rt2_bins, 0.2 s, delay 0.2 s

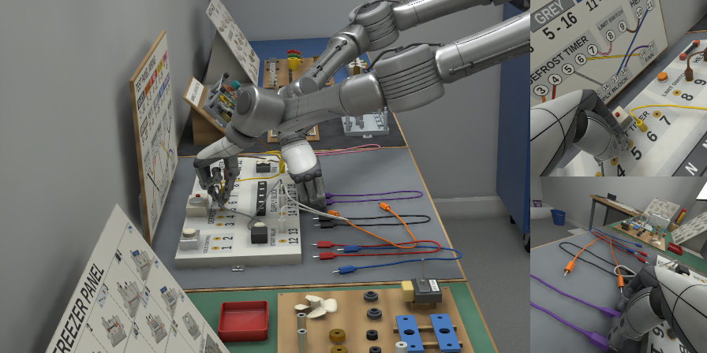R 606 29 4, -25 -3 -97, -9 100 -1, 4, tips 17 34 122, 19 62 124, 7 47 80, -11 44 71. L 822 82 58, -3 -6 -100, -96 26 1, 0, tips 17 -40 134, 17 -62 136, 7 -49 68, -11 -46 60. Base. Camera 664 1831 734, 3 -94 -34, -100 -2 -5

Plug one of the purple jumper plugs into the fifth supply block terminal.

0 128 128 128 128 128 128 255 128 131 127 128 127 126 128 128 128 128 128 128 128 128 125 128 128 128 255 128 128 128 128 128 128 128 128 128 128 128 128 128 128 128
